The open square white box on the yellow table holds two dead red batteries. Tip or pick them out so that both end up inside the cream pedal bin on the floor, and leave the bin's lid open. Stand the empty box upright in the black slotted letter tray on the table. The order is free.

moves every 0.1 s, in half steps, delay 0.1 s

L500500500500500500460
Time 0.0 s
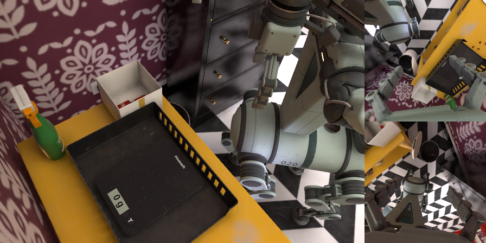C555 R516605438500600500515500599116e572563499 L544605352500600500485500401116e602561293

R500492504499500503500 L502504495503496501460
R501482511499500507500 L506508486509488500460
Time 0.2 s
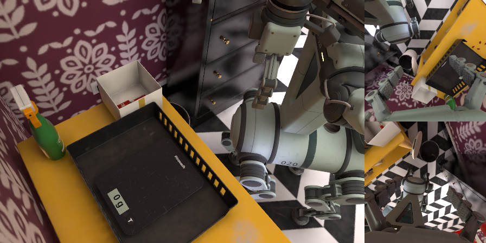C555 R516604438499600500515500599116e573563499 L544605352500600501486501401115e602562292

R503468514501500511500 L512510474514478502460
R503458519500500513500 L515512468517472503460
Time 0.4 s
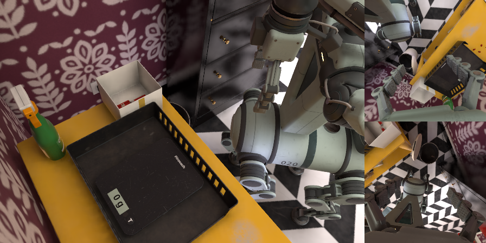C555 R516601440495600500515501599116e575562501 L545606349499600506494506400094e604567287

R503450525499500516500 L515512462521466503461
R504442531498500519500e540486518 L515514457523458502500
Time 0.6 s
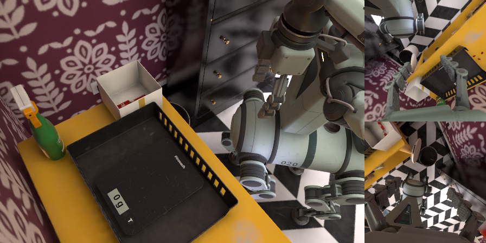C555 R517595443489599499515502599116e578561503 L547608345496599514507515401065e608575281

R506436530499500521500 L511518459528456502500e530596447
R504436531499500521500 L505518469530456501500e523598455
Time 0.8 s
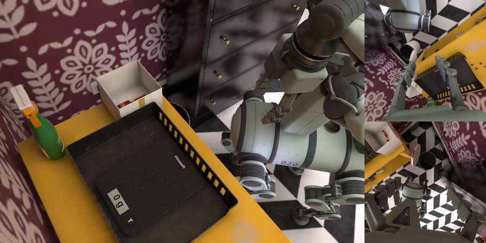C555 R517588446481598498515504599116e583559505 L548610340492597524524526406055e611587275

R501442529498500519500 L496520482529458499500e513590467
R501450524499500516500 L487524495530460497500e516572479
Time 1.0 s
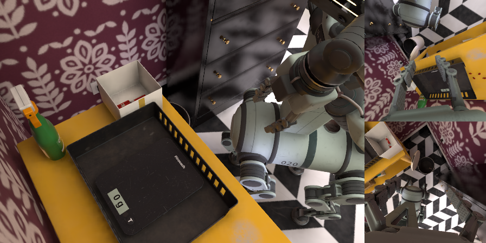C555 R518581449474596497514507599116e587559507 L548612338487593534538537415055e612598270

R501460520500500513500 L475526503533462495500e530548489
R501472515501500511500 L468528511537464493500e544528498
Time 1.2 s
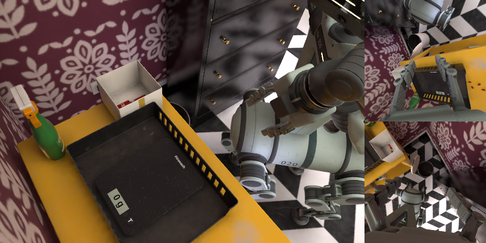C555 R518576452469595497513507599116e589558508 L545615339483588544551546427055e616604269

R500484509501500506500 L460528518541468493500e539520503
L451528522544474494500e530514503
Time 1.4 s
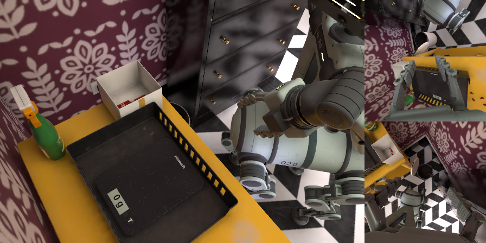C555 R518574453466594497513508599116e590558508 L541618341479580555561555443055e620606269

R499498498 L441532534547478490500
L433534544547482488500
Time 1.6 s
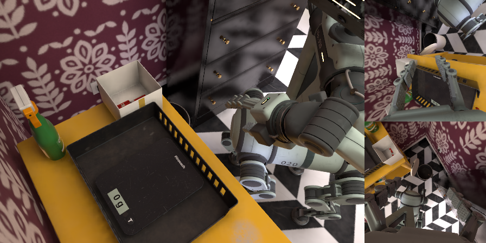C555 R518574453466594497513508599116e590558508 L534622344476570567567562459055e621607269

L427532556546486489500
R500502500 L424530564544488485500
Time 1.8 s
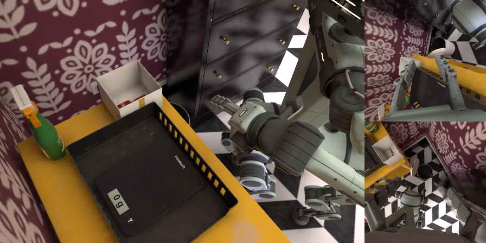C555 R518574453466594497513508599116e590558508 L526625350476558578572564474055e616610268

L424528567540486482500
L422528568538484481500
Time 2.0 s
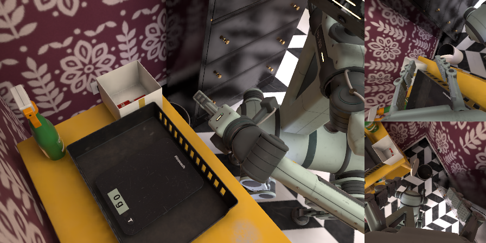C555 R518574453466594497513507599116e590558508 L517629358476547585578562488055e607613267

L423520569534484479500
L424508571532482475500
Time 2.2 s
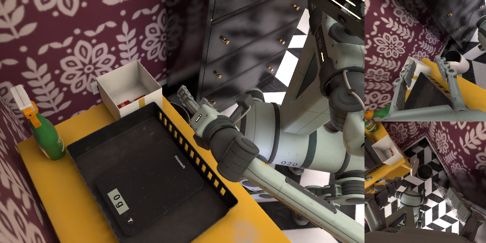C555 R518574453466594498513507599116e590558508 L509631366475537589583556500055e596618267

L428498567531478473500
L436494560526476472500
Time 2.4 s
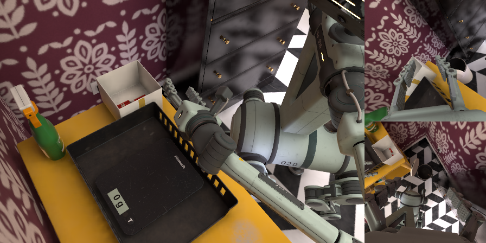C555 R518574453466594498513507599116e590558508 L501631373471530591588545513055e587623268

L445492552520478472500
L453492541514480473500
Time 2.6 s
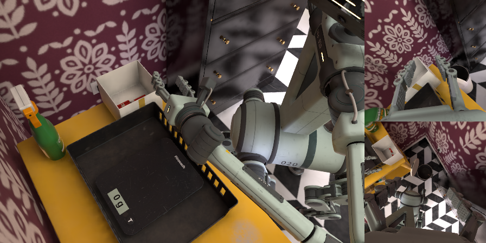C555 R518574453466594498513507599116e590558508 L494631379467526591591534523055e579628270

L464492531508480476500
L471492528505480479500
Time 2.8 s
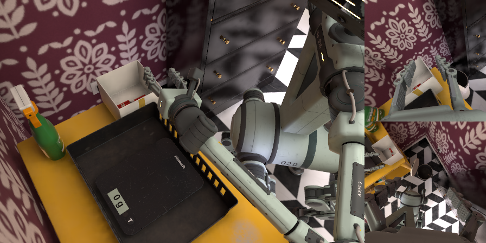C555 R518574453466594498513507599116e590558508 L490630383463527589592524531055e574630271

L478494524504480480500
L485498519502480481500
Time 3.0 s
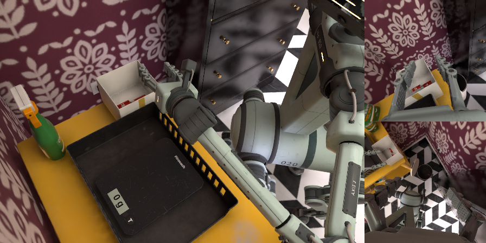C555 R518574453466594498513507599116e590558508 L488629386459528587591516538055e571631273

L490498516500480482500
L492500515500480482500
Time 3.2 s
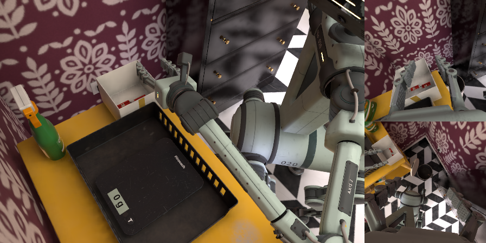C555 R518574453466594498513507599116e590558508 L487629387454531583589510545055e568630274

L495502512499480485500
L497504508498482487500
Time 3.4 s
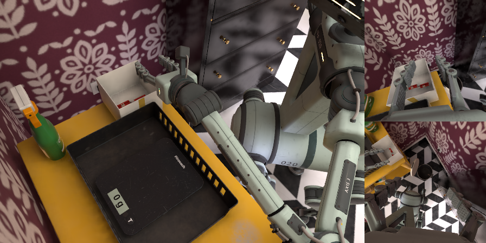C555 R518574453466594497513507599116e590558508 L486629389450534580586505552055e567630275

L499504507500486491500
L499504503501488493500
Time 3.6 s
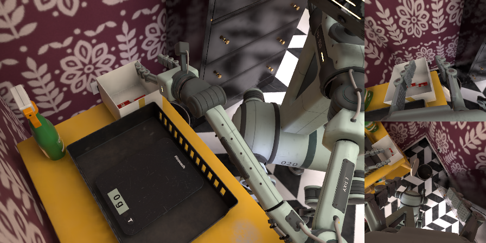C555 R518574453466594497513507599116e590558508 L486630390447536577583502556055e565629275

L501504502500492496500e496494502
hold
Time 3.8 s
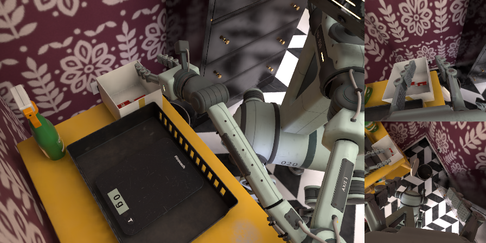C555 R518574453466594497513507599116e590558508 L486630390445537575581500559055e565629276

hold
hold
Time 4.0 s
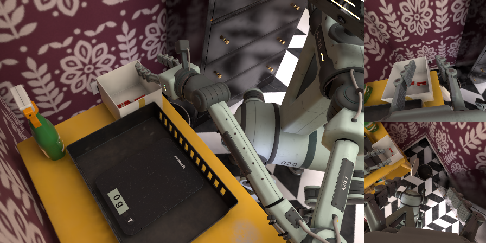C555 R518574453466594497513508599116e590558508 L486630390445538575580500559055e565629275

L494514505
L488530512
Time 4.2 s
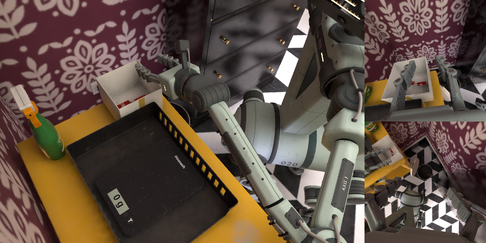C555 R518574453466594497513508599116e590558508 L485631390445537575581500559055e564629276

L486540518
L487542520
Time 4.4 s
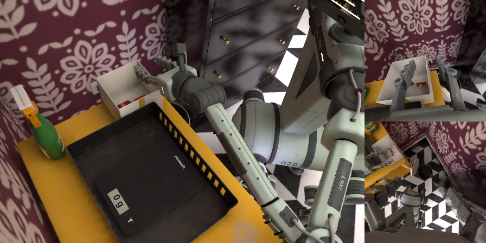C555 R518574453466594497513507599116e590558508 L484636392445537575581500559055e563631277

L488538517
L489532514
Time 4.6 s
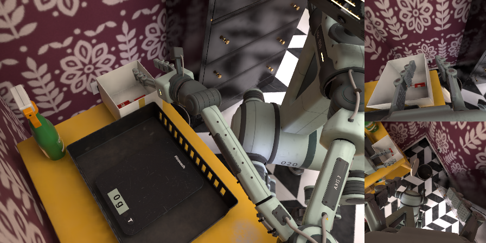C555 R518574453466594497513507599116e590558508 L482640394445537575581500559055e561632278

L489524510
L491516509
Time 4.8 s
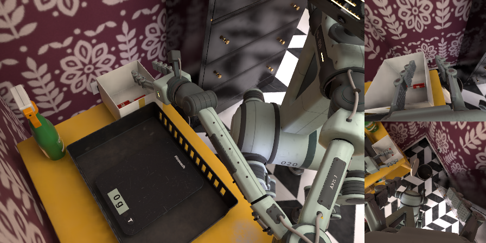C555 R518574453466594497513507599116e590558508 L481643396445537575581500559055e560634279

L496508504
hold
